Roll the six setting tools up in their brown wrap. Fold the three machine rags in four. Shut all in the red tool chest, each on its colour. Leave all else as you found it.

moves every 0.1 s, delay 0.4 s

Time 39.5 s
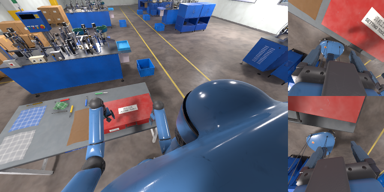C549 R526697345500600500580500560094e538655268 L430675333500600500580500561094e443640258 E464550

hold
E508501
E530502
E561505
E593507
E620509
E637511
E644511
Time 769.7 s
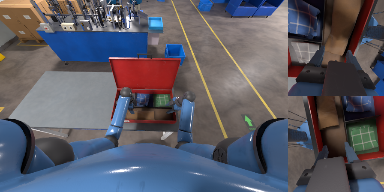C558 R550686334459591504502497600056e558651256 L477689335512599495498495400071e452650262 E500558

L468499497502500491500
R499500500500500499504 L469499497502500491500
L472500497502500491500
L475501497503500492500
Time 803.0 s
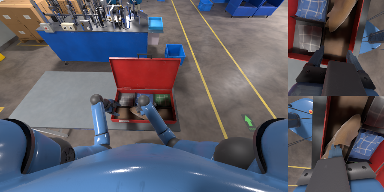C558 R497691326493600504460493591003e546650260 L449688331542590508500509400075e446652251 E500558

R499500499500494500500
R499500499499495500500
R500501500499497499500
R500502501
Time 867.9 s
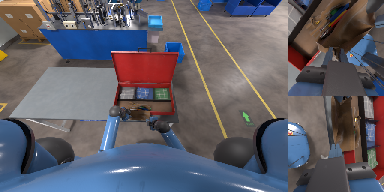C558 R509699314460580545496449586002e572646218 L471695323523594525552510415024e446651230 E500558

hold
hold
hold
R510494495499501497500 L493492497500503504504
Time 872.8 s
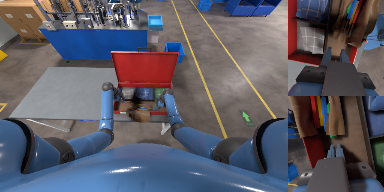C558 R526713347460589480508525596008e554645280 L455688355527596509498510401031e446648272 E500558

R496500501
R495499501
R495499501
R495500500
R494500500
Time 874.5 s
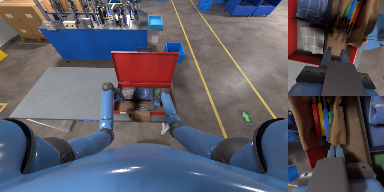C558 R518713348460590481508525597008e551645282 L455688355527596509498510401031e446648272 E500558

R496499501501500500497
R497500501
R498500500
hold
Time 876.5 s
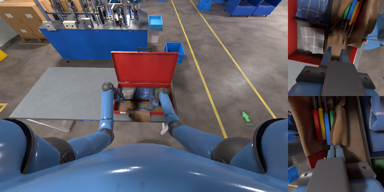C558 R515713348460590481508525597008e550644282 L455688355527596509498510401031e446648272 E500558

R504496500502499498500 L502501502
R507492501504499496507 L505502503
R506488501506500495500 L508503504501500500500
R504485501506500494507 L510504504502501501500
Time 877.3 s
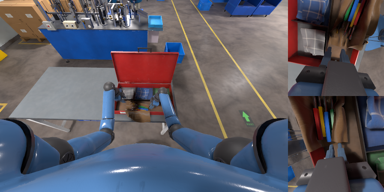C558 R517709349466593487509517598021e551646278 L458689357527596510498511401031e446648272 E500558

R491488501505503494500 L512507504503505504500
R491491501504504494500 L513508505504506504500
R490494501504504495500 L512508504504507503500
R489496501504504496503 L512508504503507503500
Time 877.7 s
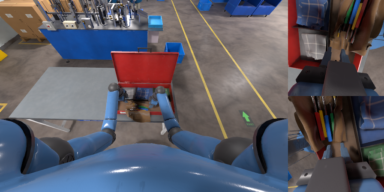C558 R516701349475597497514507599035e549647274 L463692358523597513491515401031e448648272 E500558

R490498500503503497500 L510506503502505502500
R493499500502502498500 L507504502502503502500
R496500500 L503502501502502501500
hold
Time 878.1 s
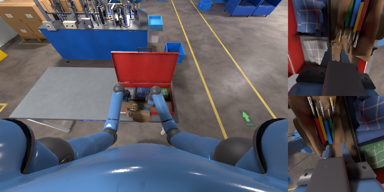C558 R511698350484599505520499598038e547648272 L468696360519597516481519404031e450648272 E500558

L500499500
hold
L500499500500499500500
R501501500 L499500500499495500500
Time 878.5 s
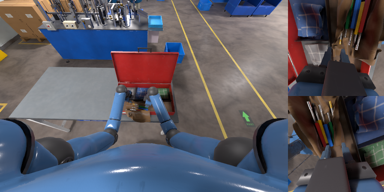C558 R509697350486599507522496597038e546648272 L471698361517597517476521405031e451648272 E500558

R501501500500500499503 L498500500498491499500
R500502499 L497500500497488498500
R500502500500499499500 L496501501496485498504
R501502500500499499495 L495502501496484499500
R500502500500500498500 L495502501497483499500
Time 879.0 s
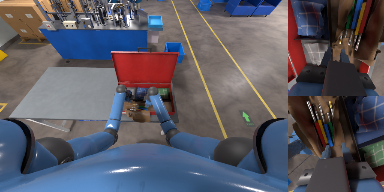C558 R509698350486599507522496597038e546648272 L471698361517597517481520404031e451648272 E500558

R500503500500500498500 L496502501497483499500
R500502500501499499500 L496502500496484499500
R500502500501499499500 L496502501496484498500
R500502500500500498490 L496503501497483498500
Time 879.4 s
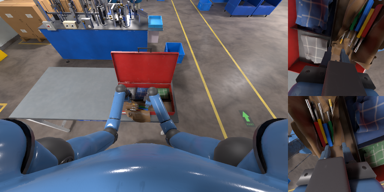C558 R509699350488599507521495598041e545648272 L469698362515598516504515401032e451647273 E500558

R500502501 L496503501497483499500
R500502501500499499500 L496503501497484499500
R501503500501499499500 L497503502497484498500
R500503500501500498500 L497504502496484498500
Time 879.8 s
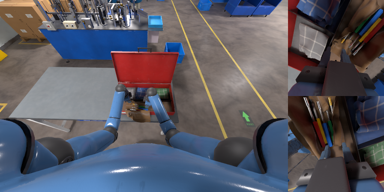C558 R509700350491599508521494598041e545648272 L467699363514598514530509405035e451647274 E500558

R500503500 L496503501497484499500
R500503501500499499500 L496503501497483500500
R500503501500499499500 L497504501497483500500
R500502501501499499500 L497504501498484499504
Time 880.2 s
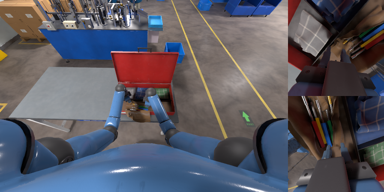C558 R509701350493599508520493598031e545647272 L465701363513598513553504416035e451647275 E500558

R500502500 L497504501498484499500
R500503500500500498500 L497504501498483500500
R501503500500500498500 L497505502498483500500
R500503500500499499500 L496506502498483500500
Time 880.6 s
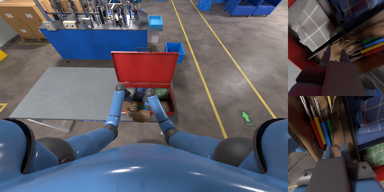C558 R509703351494599509519492598031e544647273 L464703364511599511573500432035e451646277 E500558

R500503501500499499500 L496505502498483500500
R500503501501500499500 L497505501498484499500
R500503501501500499500 L497506501497484499500
R500503500500499498500 L497506502498483499503
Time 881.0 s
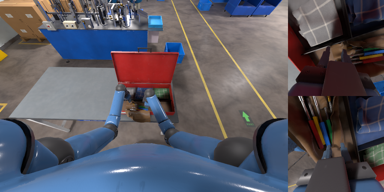C558 R509704351497600509518492598031e544647273 L462705365508599510589497454039e451646278 E500558

R500502501 L496508501498484500500
R500502501500500499500 L494511500497487500500
R499503501 L494512499497489500500
R498503502500500499500 L492513498497492500500
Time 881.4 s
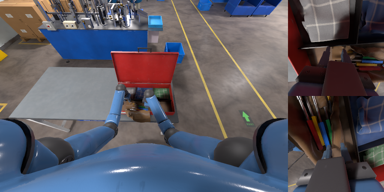C558 R509705352498599510517491598031e543647273 L461707366507599509597495478038e451645280 E500558

L492514497497495500500
hold
hold
L491514496497499500503
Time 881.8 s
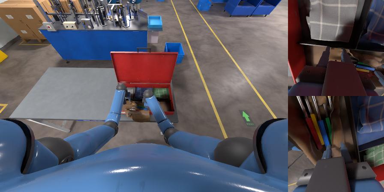C558 R509706352499599510516490598031e542647274 L460707368506599510600495496040e450644283 E500558

L491514496497499500503
L491514496497499500503
R496501502 L491514496497499500503
R495501503 L491514496497499500503
L491514496497499500503
R496501503 L491514496497499500503
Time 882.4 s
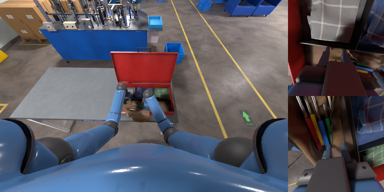C558 R509706352500599510516490598031e541647275 L460707368506599510600495498040e450644283 E500558

R497501502 L491514496496499500503
L490514496496499500503
L490514496497499500503
L490514496497499500497
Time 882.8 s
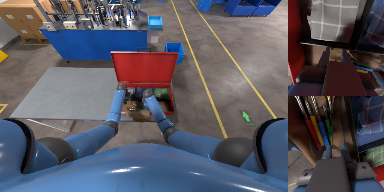C558 R508706353500599510516490598031e541647275 L460707368506599510600494498040e450644283 E500558

hold
hold
hold
hold
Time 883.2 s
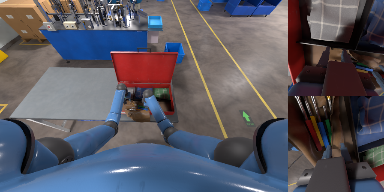C558 R508706353500599510516490598031e541647275 L460707368506599510600494498039e450644283 E500558

hold
L492516496
L492518496
L498502502500500500500
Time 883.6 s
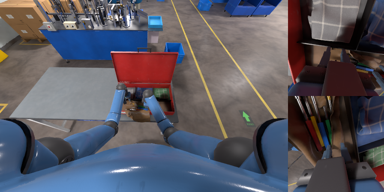C558 R508706353500599510516490598031e541647275 L460707368506599510600494498035e450644283 E500558

hold
L498502502
L499502500499500499500
L499502500
hold
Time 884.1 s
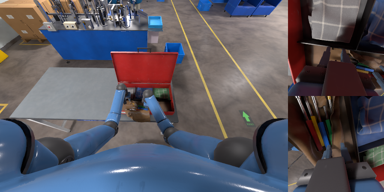C558 R508706353500599510516490598031e541647275 L460707368505599510600495498037e450644283 E500558

hold
R499502501
R500503500
R501504500
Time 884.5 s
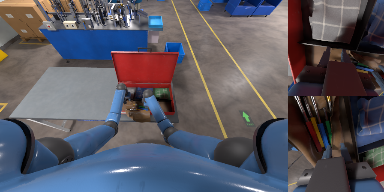C558 R508706352500599510516490598031e542646275 L460707368506599510600494498037e451644282 E500558

R501505500
R500505500
R500504500
R500504500
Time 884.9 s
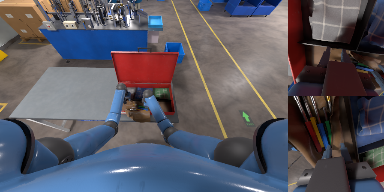C558 R509707352500599510516490598031e542646274 L461707368506599510600494499037e451644282 E500558

R500504500
R500504500
R500504500
R500504500
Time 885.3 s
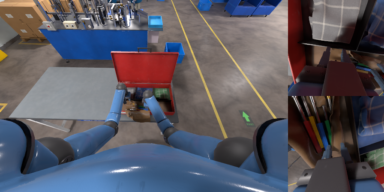C558 R509709352500599510516490598031e542647274 L460707368506599510600494499037e451644282 E500558

R500504500
R500500500 L500500500500500500500
hold
hold
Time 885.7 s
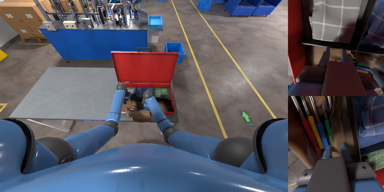C558 R509711352500599510516490598031e542647274 L460707368506599510600494499037e451644282 E500558

hold
hold
hold
hold
